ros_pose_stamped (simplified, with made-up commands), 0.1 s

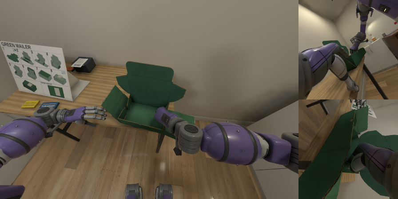R 427 -82 842, 66 -26 -71, 46 88 10, 0, tips 12 47 121, 16 58 127, 7 45 63, -10 43 56. L 382 249 850, 6 -74 -67, -5 66 -75, 96, tips 15 19 119, 21 -92 126, 4 -95 126, -12 -110 119. Base. Head 0 52. Camera 161 0 1306, 62 0 -79, 0 -100 0
right_pose: {position: {x: 0.4270, y: -0.0819, z: 0.8421}, orientation: {x: 0.239, y: 0.892, z: -0.046, w: 0.380}}
right_gripper: {position: 0.0000}
right_thumb: {thumb_x: 0.0116, thumb_y: 0.0471, thumb_z: 0.1214}
right_index: {index_x: 0.0157, index_y: 0.0575, index_z: 0.1268}
right_middle: {middle_x: 0.0067, middle_y: 0.0449, middle_z: 0.0630}
right_ring: {ring_x: -0.0099, ring_y: 0.0429, ring_z: 0.0559}
left_pose: {position: {x: 0.3822, y: 0.2487, z: 0.8500}, orientation: {x: -0.034, y: 0.912, z: -0.409, w: 0.016}}
left_gripper: {position: 0.0960}
left_thumb: {thumb_x: 0.0149, thumb_y: 0.0192, thumb_z: 0.1192}
left_index: {index_x: 0.0211, index_y: -0.0921, index_z: 0.1258}
left_middle: {middle_x: 0.0042, middle_y: -0.0946, middle_z: 0.1257}
left_ring: {ring_x: -0.0123, ring_y: -0.1104, ring_z: 0.1190}
base: {forward: 0.0000, left: 0.0000, turn_left: 0.000}
head: {pan: -0.001, tilt: 0.908}

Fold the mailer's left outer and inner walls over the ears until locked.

right_pose: {position: {x: 0.4270, y: -0.0825, z: 0.8397}, orientation: {x: 0.238, y: 0.893, z: -0.050, w: 0.378}}
right_thumb: {thumb_x: 0.0196, thumb_y: 0.0801, thumb_z: 0.1004}
right_index: {index_x: 0.0266, index_y: 0.0098, index_z: 0.0959}
right_middle: {middle_x: 0.0066, middle_y: 0.0449, middle_z: 0.0629}
right_ring: {ring_x: -0.0099, ring_y: 0.0430, ring_z: 0.0558}
left_pose: {position: {x: 0.3888, y: 0.2678, z: 0.8549}, orientation: {x: -0.034, y: 0.910, z: -0.413, w: 0.015}}
left_gripper: {position: 0.0868}
left_thumb: {thumb_x: 0.0149, thumb_y: 0.0084, thumb_z: 0.1238}
left_index: {index_x: 0.0211, index_y: -0.0924, index_z: 0.1257}
left_middle: {middle_x: 0.0042, middle_y: -0.0926, middle_z: 0.1258}
left_ring: {ring_x: -0.0123, ring_y: -0.1124, ring_z: 0.1182}
base: {forward: 0.0000, left: 0.0001, turn_left: 0.000}
head: {pan: 0.000, tilt: 0.907}
